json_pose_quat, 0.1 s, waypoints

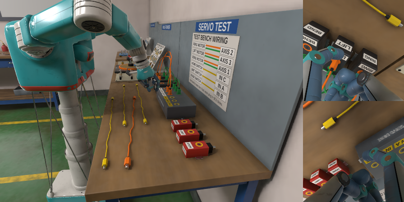R 467 -175 977, 29 8 -95, 90 30 30, 0, tips 0 26 79, 27 0 124, 0 26 123, 16 0 92. L 436 337 977, 33 -3 -94, -92 20 -33, 0, tips 0 -26 79, 28 0 123, 0 -28 124, 15 0 93. Base. Camera 426 -950 1256, 5 92 -39, 100 -5 0
{"right": {"position": [0.467, -0.175, 0.977], "rotation": [0.093, 0.577, 0.802, 0.120], "gripper": 0.000, "thumb": [0.000, 0.026, 0.079], "index": [0.027, 0.000, 0.124], "middle": [0.000, 0.026, 0.123], "ring": [0.016, 0.000, 0.092]}, "left": {"position": [0.436, 0.337, 0.977], "rotation": [0.121, -0.622, 0.765, -0.116], "gripper": 0.000, "thumb": [0.000, -0.026, 0.079], "index": [0.028, 0.000, 0.123], "middle": [0.000, -0.028, 0.124], "ring": [0.015, 0.000, 0.093]}, "base": [0.000, 0.000, 0.000]}

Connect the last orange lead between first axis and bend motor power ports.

{"right": {"position": [0.443, -0.254, 0.967], "rotation": [0.128, 0.536, 0.835, -0.004], "gripper": 0.001, "thumb": [0.000, 0.024, 0.085], "ring": [0.020, 0.000, 0.081]}, "left": {"position": [0.423, 0.278, 0.967], "rotation": [0.150, -0.567, 0.810, 0.005], "thumb": [0.000, -0.023, 0.084], "middle": [0.000, -0.027, 0.124], "ring": [0.018, 0.000, 0.084]}, "base": [0.000, 0.000, 0.001]}
